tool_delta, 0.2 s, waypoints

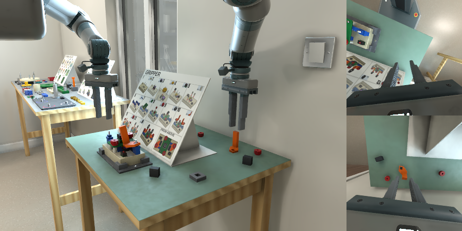R 224 276 917, 0 100 0, -49 0 87, 36. L -280 274 1048, 0 100 0, -91 0 42, 40. Base. Camera 367, 0 25 97, 100 0 0

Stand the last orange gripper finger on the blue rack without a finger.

R501501515500500500500 B500500500
